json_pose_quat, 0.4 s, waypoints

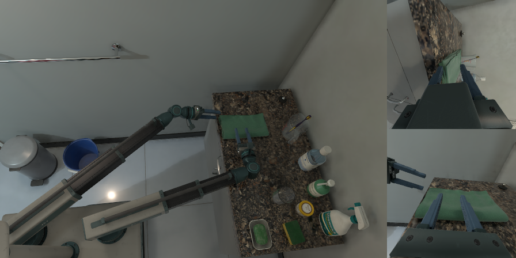R 444 -843 936, 97 -4 -22, -4 -100 1, 44. L 556 -727 919, 1 -96 -29, 1 -29 96, 44. Camera -75 -443 2075, 43 -12 -90, -11 -99 7
{"right": {"position": [0.444, -0.843, 0.936], "rotation": [0.014, 0.781, -0.011, 0.624], "gripper": 0.044}, "left": {"position": [0.556, -0.727, 0.919], "rotation": [0.594, 0.805, 0.008, 0.002], "gripper": 0.044}}

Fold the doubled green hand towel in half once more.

{"left": {"position": [0.554, -0.727, 0.920], "rotation": [0.595, 0.804, 0.008, 0.002]}}
